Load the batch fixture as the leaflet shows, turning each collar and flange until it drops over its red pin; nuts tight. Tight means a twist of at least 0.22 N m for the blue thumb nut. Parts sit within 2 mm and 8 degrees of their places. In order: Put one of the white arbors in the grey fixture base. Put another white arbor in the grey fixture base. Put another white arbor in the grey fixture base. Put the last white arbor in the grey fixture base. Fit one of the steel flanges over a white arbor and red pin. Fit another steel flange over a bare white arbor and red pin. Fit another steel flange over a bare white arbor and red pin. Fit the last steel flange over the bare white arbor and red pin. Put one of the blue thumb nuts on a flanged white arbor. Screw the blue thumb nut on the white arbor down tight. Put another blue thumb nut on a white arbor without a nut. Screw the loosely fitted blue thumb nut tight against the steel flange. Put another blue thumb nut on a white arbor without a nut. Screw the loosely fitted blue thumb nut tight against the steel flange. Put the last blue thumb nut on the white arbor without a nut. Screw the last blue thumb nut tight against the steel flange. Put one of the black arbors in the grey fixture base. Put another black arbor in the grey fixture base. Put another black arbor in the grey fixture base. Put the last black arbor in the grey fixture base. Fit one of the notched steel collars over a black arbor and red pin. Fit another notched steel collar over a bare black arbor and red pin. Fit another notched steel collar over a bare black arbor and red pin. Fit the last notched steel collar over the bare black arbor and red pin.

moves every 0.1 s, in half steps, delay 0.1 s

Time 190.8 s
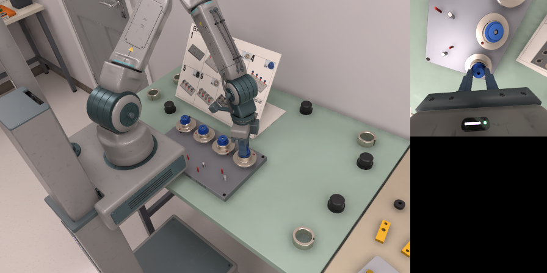C543 R509694442500600500530500595028e470571487

hold
hold
R498500501500492500500
R498500501500452500500
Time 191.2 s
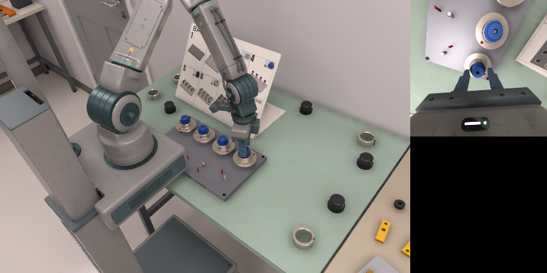C543 R509694442500600500529500596042e470571487

R498500499500406500500e502478470
R499498498502382499500
R500500500502380499500
R500500500502380499500
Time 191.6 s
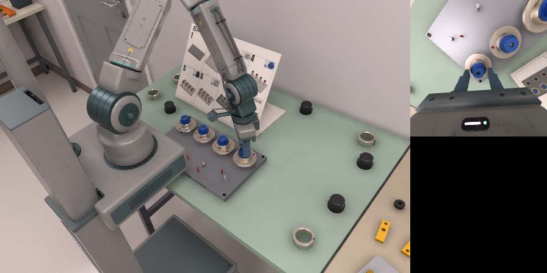C543 R509694442500600500463500593042e470565479

R499500498500378500500
R500498500500378500500
R500498500502380499500
R500500500502380499500
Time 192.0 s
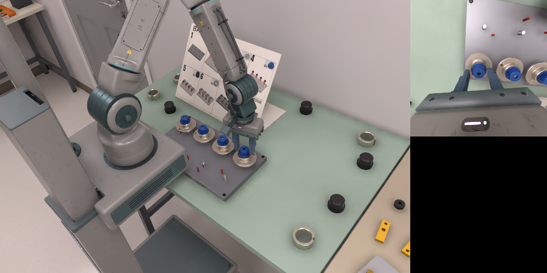C543 R509694442500600500405500531042e471561468

R499500498502380499500
R500500500500380500500
R500500500500380500500
R500500500502380499500
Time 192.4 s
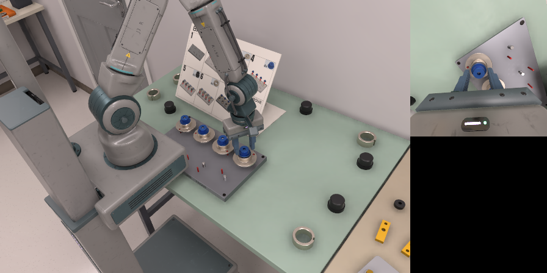C543 R509694442500600500422500438042e472558459

R500500500502380499500
R500500500500380500500
R500500500500378500500
R500500500501380502500
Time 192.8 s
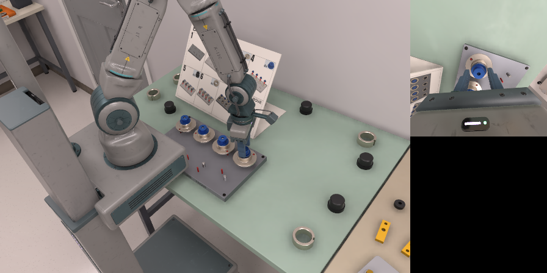C543 R509694442500600500487500401042e472556450

R499498498502380499500
R500498500502380499500
R498500501500380500500
R500502500500380500500
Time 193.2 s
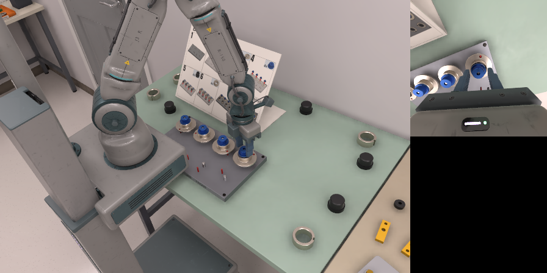C543 R509694442500600500569500427042e473555442

R500500500502380499500
R499500498502380499500
R499500498500380500500
R500500500500380500500e502502472
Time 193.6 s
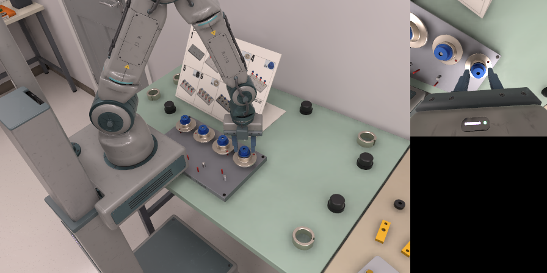C543 R509695441500600500598500518042e473555434

R501500502502380499500
R500500500502380499500
R499500498502380499500
R500500500500380500500
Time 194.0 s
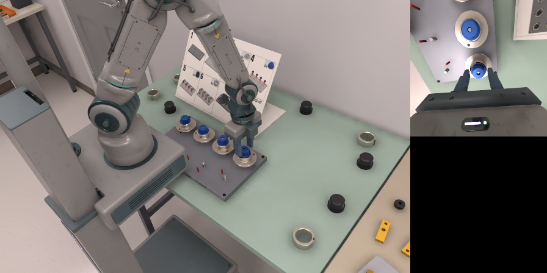C543 R509694441500600500558500581042e474556427

R500500500500388500500
R500500500502430499500
R500500500502474499500
hold
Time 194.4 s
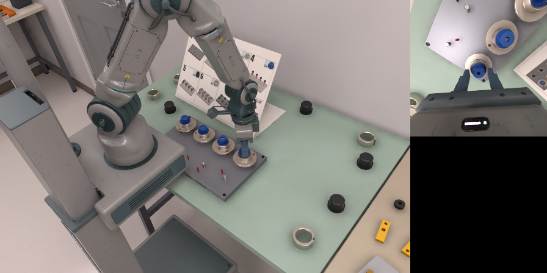C543 R509695441500600500498500600042e474557421

hold
R500500500500502500460
hold
hold
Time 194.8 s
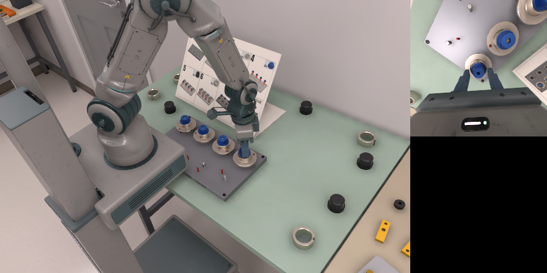C543 R509695442500600500498500600028e474557421

hold
R499500498500508500500
R499500498498548501500
R500500500498594501500
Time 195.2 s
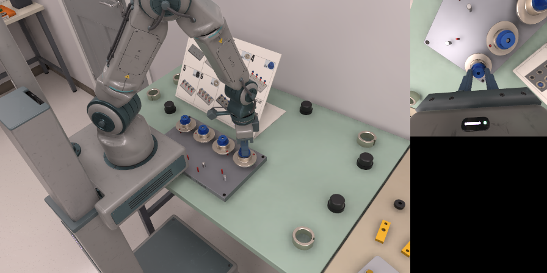C543 R509695442500600500503500600028e474557423

R500500500498616501500
R500500500498620501500
R500500500499620502500
R500500500499620502500
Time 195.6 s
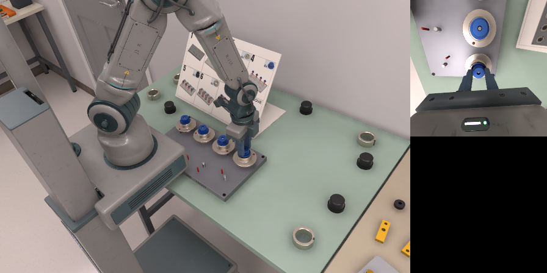C543 R509695441500600501583499556028e474556430

R500500500499620502500
R500500500499622502500
R501500502499622502500
R501500502499620502500
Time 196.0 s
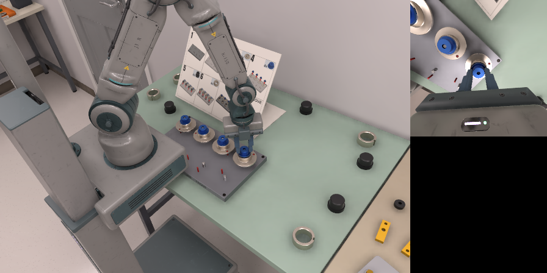C543 R509695441501600501598499482028e473555438

R501500502499620502500
R501500502499620502500e496502545
R502500501501620502500
R502500501500620500500
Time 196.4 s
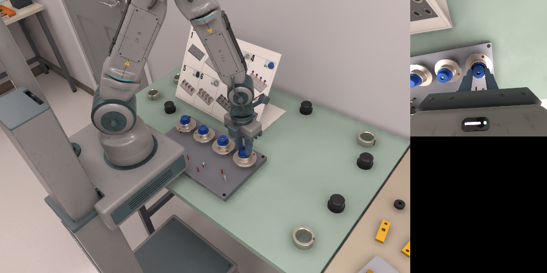C543 R508695441500600500549500413028e472556446

R502500501500620500500
R502500501500620500500
R502500501498620501500
R502500499498620501500
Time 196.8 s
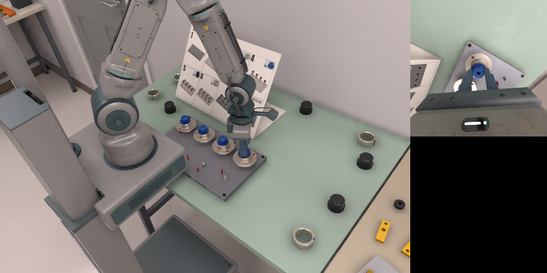C543 R508695442500600500464500407028e472557454

R502500499498620501500
R502500499498620501500
R502500499499620502500
R502500499499620502500
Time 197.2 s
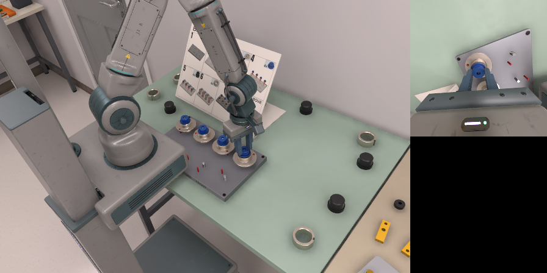C543 R509695442500600500405501468028e471559463

R502500499499620502500
R502500499499622502500
R502500499499622502500
R500500500499620502500e495528560
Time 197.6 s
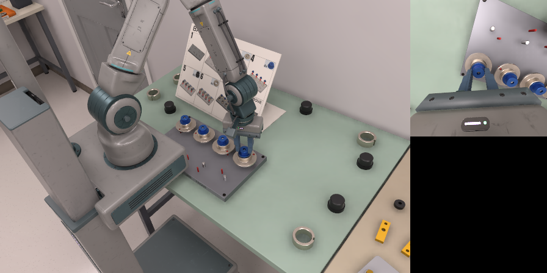C543 R509695442500600501415500553028e471563473

R500500500498620501500
R500500500498620501500
R500500500499620502500
R500500500499612502500
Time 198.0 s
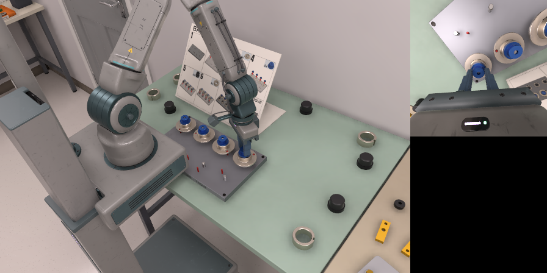C543 R509695442500600500486500599028e470569484

R500500500498572501500
R500500500498528501500
hold
hold
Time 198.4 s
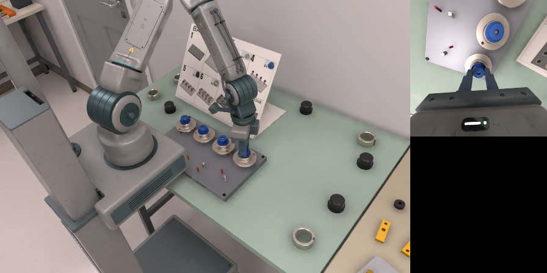C543 R509695442500600500530500596028e470572487

R501500502500498500513
hold
hold
R499500498498500501500
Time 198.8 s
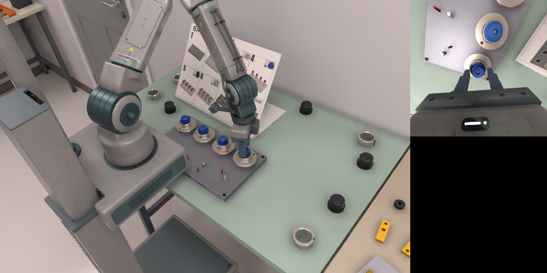C543 R509695442500600501529499596041e470571487

R499500498498492501500
R498500499500450500500
R498500499500406500500
R499500498502384499500
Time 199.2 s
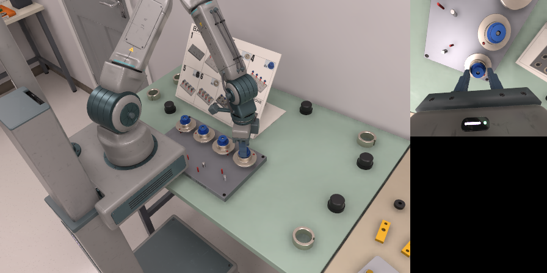C543 R509695442500600500506500600041e470569484

R500500500502380499500
R501498502502380499500
R500498500500378500500
R500500500500378500500
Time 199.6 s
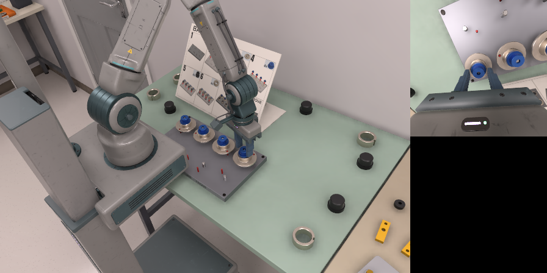C543 R509695442500600500427500569041e471563473

R500500500502380499500
R500500500502380499500
R499500498502380499500
R500500500500380500500
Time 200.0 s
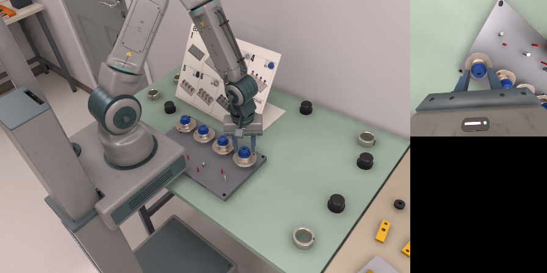C543 R509695442500600500401500487041e472559463

R500500500500380500500
R500498500502380499500
R500498500502380499500
R500500500500380500500
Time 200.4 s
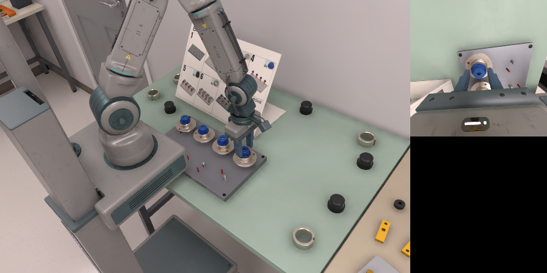C543 R509695442500600500456500410041e472557454

R500500500500380500500
R500500500500380500500
R500500500502380499500
R500500500502380499500
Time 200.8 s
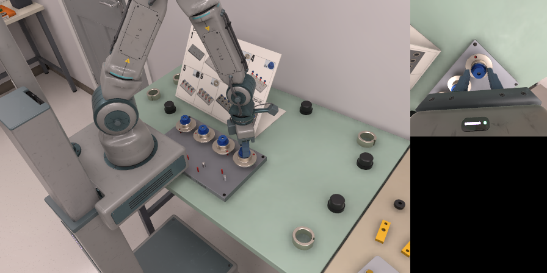C543 R509695442500600500541500409041e473556446

R500500500500380500500e504498472
R500500500500380500500
R498500501500380500500
R499500498502380499500
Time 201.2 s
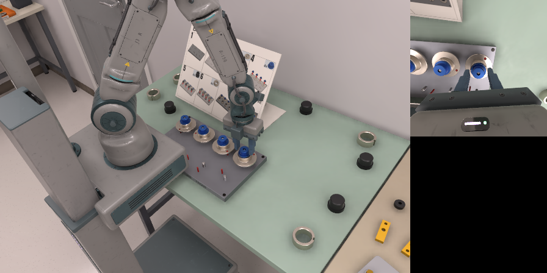C543 R509695442500600500596500474041e473555439

R500500500502380499500
R500500500500380500500
R500500500500380500500
R500500500500380500500
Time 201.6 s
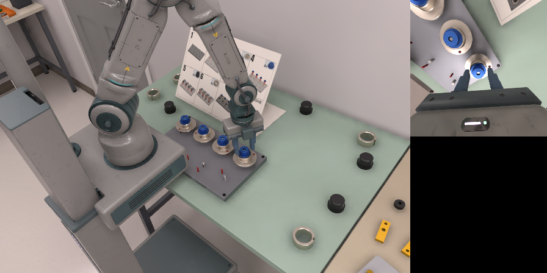C543 R509695442500600500587500548041e474556431

R500500500502380499500
R500500500502380499500e502506464
R499500498502388499500
R500500500500428500500
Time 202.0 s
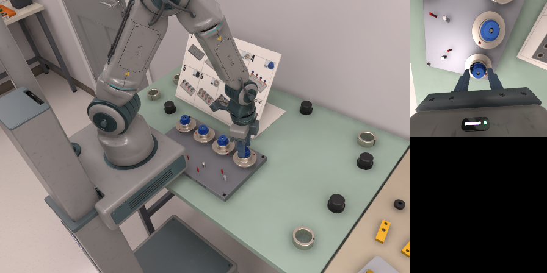C543 R509695442500600500509500600041e474557423

hold
hold
hold
R500500500500500500460
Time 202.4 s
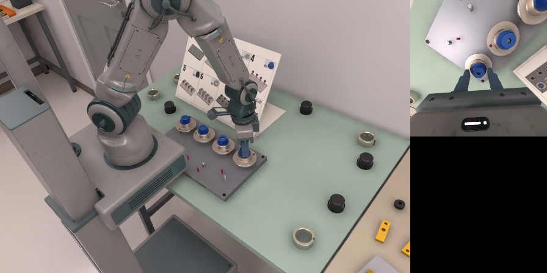C543 R509695442500600500498500600041e474557422

hold
hold
hold
R500500500500508500500
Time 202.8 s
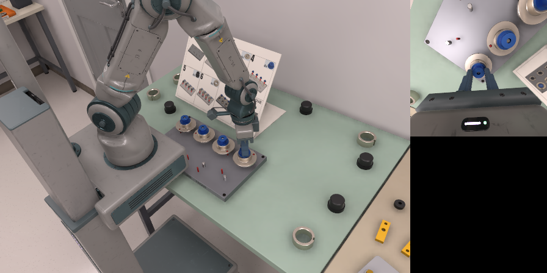C543 R509695442500600500498500600028e474557422

R500500500500550500500
R500500500500594500500
R500500500500616500500
R500500500500620500500
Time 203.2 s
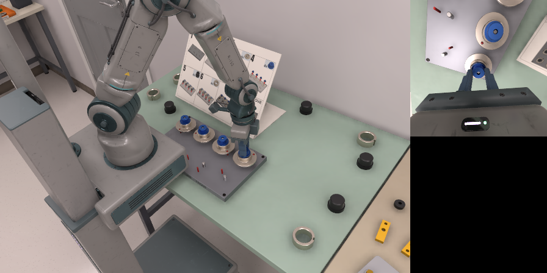C543 R509695441500600500560500580028e474556427

R500500500498620501500
R501500502498620501500
R501500502498620501500
R501500502499620502500
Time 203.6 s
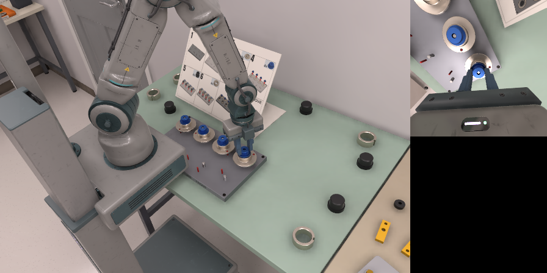C543 R509695441500600500600500505028e474556435

R501500502499622502500
R501500502499622502500
R501500502500620500500
R501500502500620500500
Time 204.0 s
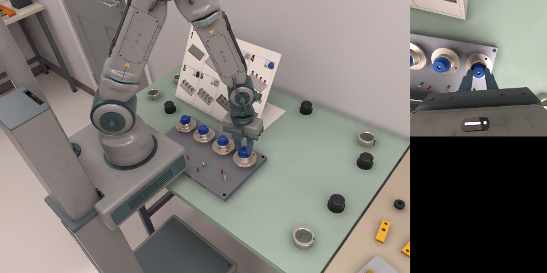C543 R509695441500600500567500426028e473556442

R502500501500620500500
R502500501498620501500
R502500501499620502500e497506547
R502500501500620500500
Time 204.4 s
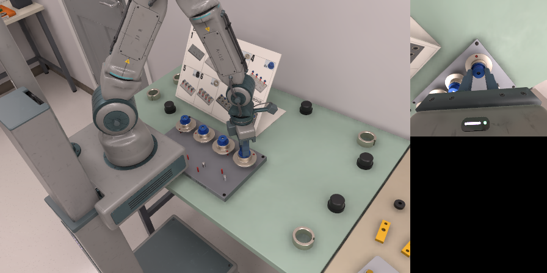C543 R508695442499600500496500400028e473556450

R502500501498620499500
R502500501498620501500
R502500499498620501500
R502500499498620501500
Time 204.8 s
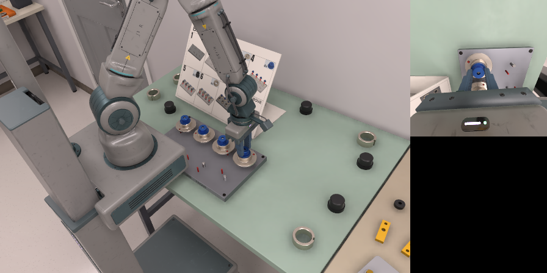C543 R509695442500600501415500448028e472558459

R502500499498620501500
R502500499498622501500
R502500499499622502500
R502500499499620502500
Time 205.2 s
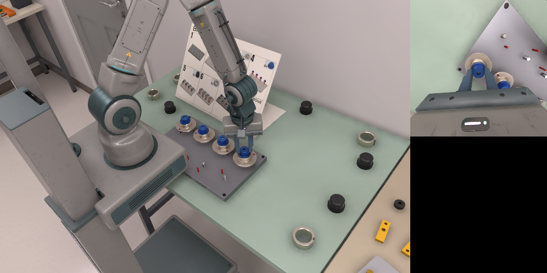C543 R509695442501600501403500523028e471561468

R500500500499620502500
R500500500499620502500e495530562
R500500500499620502500
R500500500499620502500
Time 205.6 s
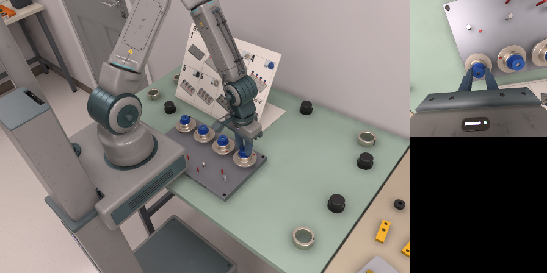C543 R509695442500600500455500589028e471567480

R500500500498620501500
R500500500498614501500
R500500500498572501500
R500500500498528501500
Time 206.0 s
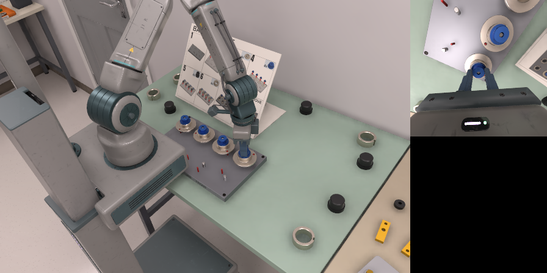C543 R509695442500600500527499596028e470572487

hold
hold
R500500500498498501513
hold
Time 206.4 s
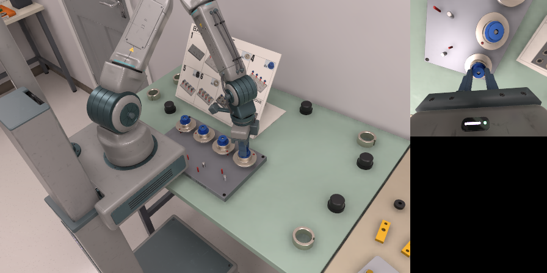C543 R509695442500600500530499595041e470572488

hold
hold
R500500500500492500500
R500504500500450500500
